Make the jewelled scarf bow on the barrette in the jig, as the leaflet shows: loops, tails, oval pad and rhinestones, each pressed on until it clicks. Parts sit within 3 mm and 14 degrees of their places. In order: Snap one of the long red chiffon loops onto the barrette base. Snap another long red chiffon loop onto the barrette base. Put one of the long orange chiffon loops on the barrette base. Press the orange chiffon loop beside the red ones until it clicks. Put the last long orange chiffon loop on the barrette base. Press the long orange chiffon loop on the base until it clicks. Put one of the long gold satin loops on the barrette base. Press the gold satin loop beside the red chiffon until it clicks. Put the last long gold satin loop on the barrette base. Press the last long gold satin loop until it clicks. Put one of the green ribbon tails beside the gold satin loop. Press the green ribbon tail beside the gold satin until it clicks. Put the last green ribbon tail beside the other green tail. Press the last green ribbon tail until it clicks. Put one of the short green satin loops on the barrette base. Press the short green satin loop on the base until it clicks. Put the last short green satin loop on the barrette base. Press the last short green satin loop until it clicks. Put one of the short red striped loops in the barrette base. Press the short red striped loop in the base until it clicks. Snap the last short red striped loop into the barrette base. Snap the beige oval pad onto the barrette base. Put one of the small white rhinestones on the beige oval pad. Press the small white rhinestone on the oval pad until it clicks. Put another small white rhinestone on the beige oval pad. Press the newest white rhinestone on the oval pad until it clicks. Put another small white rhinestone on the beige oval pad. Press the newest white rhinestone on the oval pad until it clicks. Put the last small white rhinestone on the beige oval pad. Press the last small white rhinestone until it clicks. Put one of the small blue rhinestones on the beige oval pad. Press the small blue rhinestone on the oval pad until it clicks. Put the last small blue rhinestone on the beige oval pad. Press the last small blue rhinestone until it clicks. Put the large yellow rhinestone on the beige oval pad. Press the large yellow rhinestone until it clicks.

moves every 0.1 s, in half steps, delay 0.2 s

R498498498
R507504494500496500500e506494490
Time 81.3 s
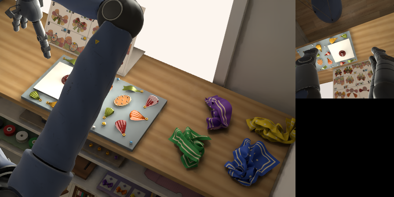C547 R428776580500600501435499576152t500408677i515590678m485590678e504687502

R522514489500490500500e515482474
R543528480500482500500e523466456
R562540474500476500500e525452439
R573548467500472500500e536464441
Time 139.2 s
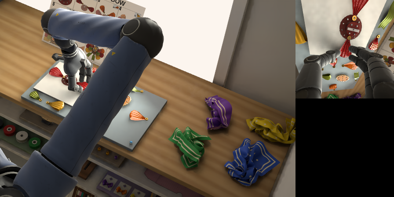C547 R469837589521597512533482593024t500476676i515521677m485523678e519707508

R498492498
R500492498
hold
hold
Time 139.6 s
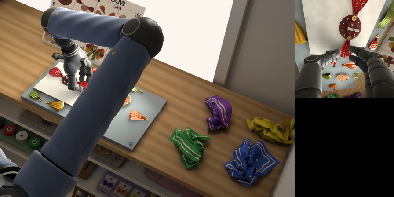C547 R469836589521597512533482593024t500476676i515521678m485524678e519707507

hold
R498500498
R498502498
R498504498
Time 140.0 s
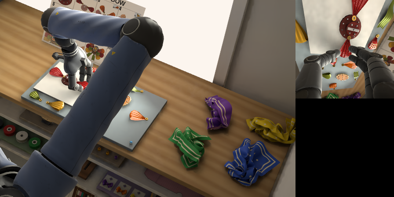C547 R469836589521597511533482593024t500476676i515521678m485524678e519707507

R498504498
Rt500508499
hold
hold
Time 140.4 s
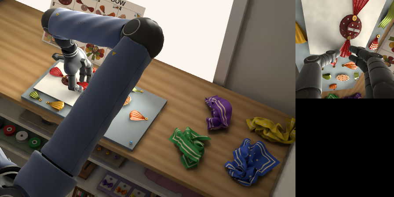C547 R469837589521597512533482593024t500475676i515521677m485523678e519707507

Rt500510497i500493498
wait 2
Rt500505498i500497499m500496499
Rt500499500i500499500m500499500
Rt500498500i500501500m500501500
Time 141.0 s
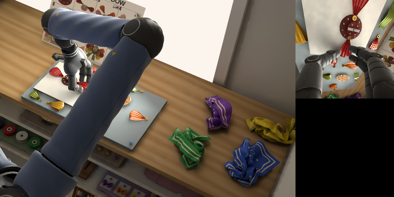C547 R469837589520597512533482593024t500476676i515521678m485524678e519707507

Rt500497500i500503500m500503500
Rt500496500i500505500m500504500
Rt500491500i500510500m500509500
Rt500486501i500512500m500510500
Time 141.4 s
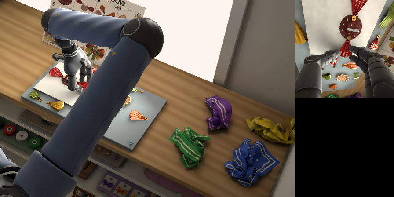C547 R469837589521597512533482593028t500474676i515523678m485526678e519707508

Rt500485501
Rt500486501m500503500
Rt500488501
hold
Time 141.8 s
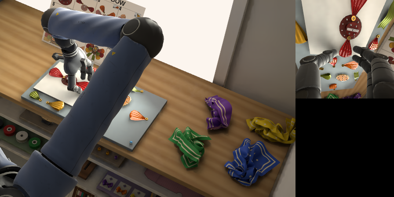C547 R469836589521597511533482593048t500464676i515535678m485536678e519707508

R498500498
hold
Rt500494502
hold
Rt500495502
Rt500496502
R499492496t500496501
R499476496502498500500t500496501
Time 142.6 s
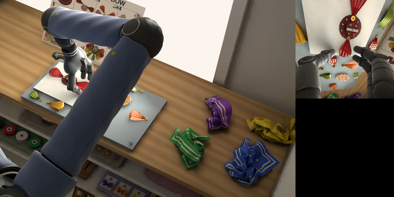C547 R469836589520597511533482593052t500461677i515535678m485535678e519707508

R503468497500490500500t500501500
R510472498496476501500t500505499e512480479
R515482501495468503500
R517490504495464503500
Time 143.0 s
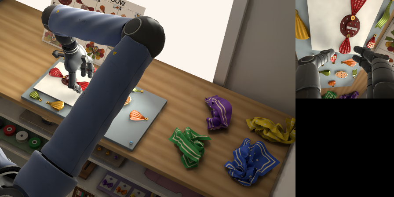C547 R470831589519597512525483595053t500459677i515535678m485535678e520704504

R521496503495464503500
R519498504495464503500t500501500
R519498504494466501500e511496487
R519496504494466501500
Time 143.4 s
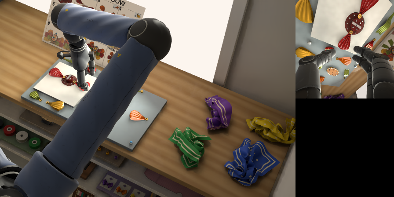C547 R474830590513598512499488599051t500462677i515535678m485535678e524703500

R517496504495466503500
R519498504495464503500
R517500504492464502500e505496495
R517498504494464501500
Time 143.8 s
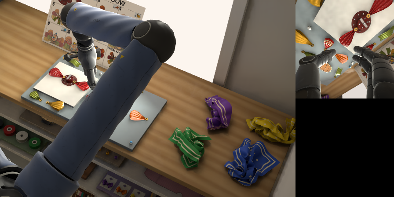C547 R479830591509599511473492596050t500463677i515535678m485535678e527702498

R517498504495466503500
R519498504495466503500
R519498504494466501500e496494499
R519496504494464501500
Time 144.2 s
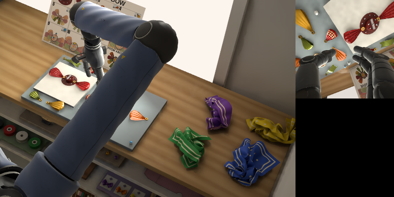C547 R483830591504600508449495586050t500463677i515535678m485535678e528701496

R517496504492464502500
R517498504493466504500
R518500506495466503500
R517502504496464501500e489494505
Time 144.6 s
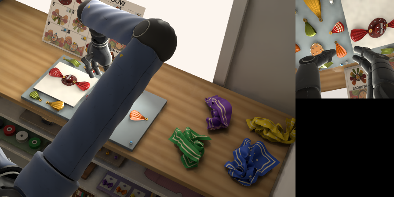C547 R487830592501600503428498569050t500463677i515535678m485535678e526699496

R517504504498464500500
R517506504498464500500
R517510502498468498500
R511510504500472500500
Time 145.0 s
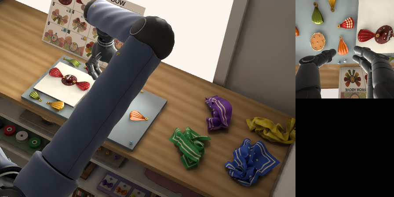C547 R492832593499600501412499547050t500463677i515535678m485535678e524697497

R507506503500480500500e493498504
R504504501500486500500
hold
hold
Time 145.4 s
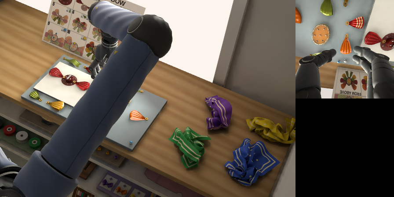C547 R494834594499600500405499532050t500463677i515535678m485535678e522696497

R500498498
hold
hold
R498498500
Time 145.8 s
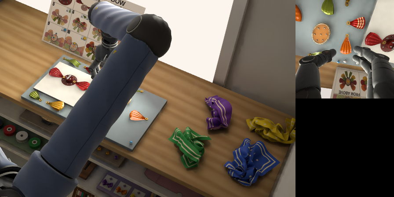C547 R494834594499600500405499532050t500463677i515535678m485535678e522696497

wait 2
R496502501502494498500t500503500i500497500m500497500
R494504501502490498500t500503499i500498500m500497499
R494510499500488498500t500503500i500498500m500498500
R494514499500488500500t500503500i500498500m500497500
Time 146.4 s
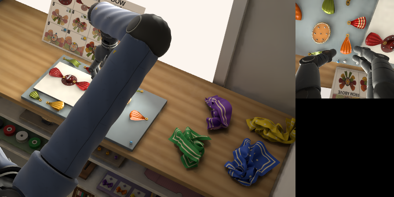C547 R494834594500600501404500528046t500465677i515534678m485534678e522696498

R494518501500492500500t500499500i500501500m500501500
R496518501t500499500i500499500m500499500
R496516501t500499500m500501500
R498512500
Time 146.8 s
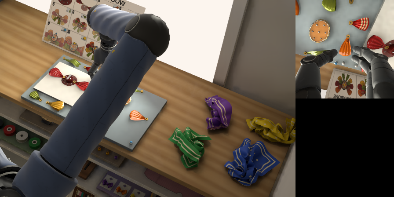C547 R493839594500600500403500523045t500466676i515533678m485533678e521698499

R498508500
R498504498
hold
hold
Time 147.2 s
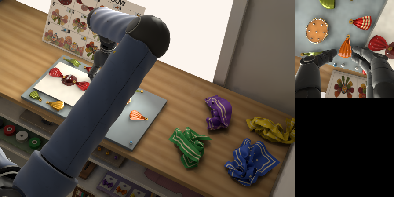C547 R493841594500600501403500523044t500466676i515532678m485532678e522700500

hold
Rt500505500i500496500m500496500
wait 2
Rt500505500i500496500m500495500
Rt500505500i500496500
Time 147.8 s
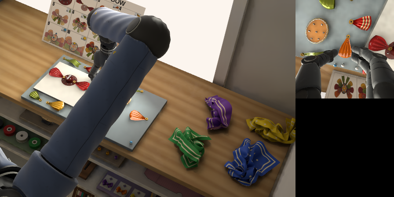C547 R493841594500600501403500523038t500469677i515529678m485530678e522700500

Rt500505500m500495500
Rt500502499i500500501m500499500
R496500499t500506498i500498499m500497499
R496496499t500510497i500495498m500494498
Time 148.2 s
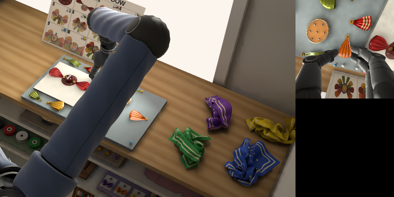C547 R494840594500600501403500523035t500470677i515527678m485528678e522699500

R496492499t500511497i500494498m500493498
R496486499i500493498m500492498
R498482498
R498482500
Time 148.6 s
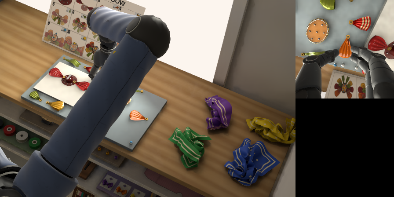C547 R493839594500600501403500523033t500472676i515527678m485528678e522699500

R498482500
R498482500e494490499
R498484500
R498490500
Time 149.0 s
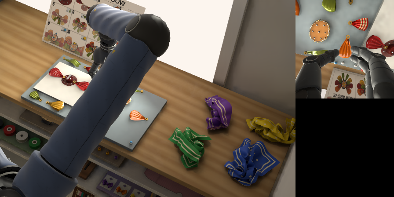C547 R493836594500600501403500523033t500472676i515526678m485528678e521697499

hold
hold
hold
R498496498
hold
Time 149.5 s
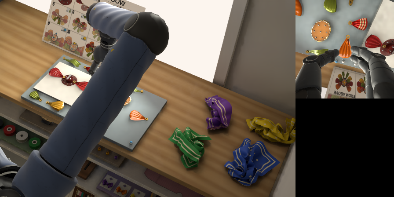C547 R493835594500600501403500523033t500472676i515526678m485528678e521696498

hold
hold
R494494501500506500500
R488490503500514500500
R482484504500524498500
